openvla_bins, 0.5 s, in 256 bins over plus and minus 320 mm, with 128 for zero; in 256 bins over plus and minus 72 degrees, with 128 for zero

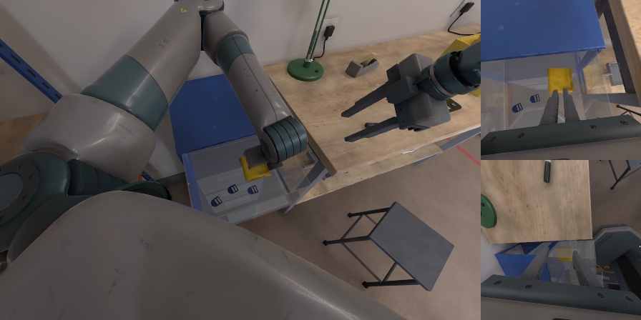R 291 -91 439, -23 23 95, -1 97 -23, 60. L 72 0 569, -3 14 99, 94 -32 8, 12. Camera 675, 0 -52 -86

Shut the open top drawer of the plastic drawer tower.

128 128 128 128 128 128 120 137 146 90 112 129 128 19
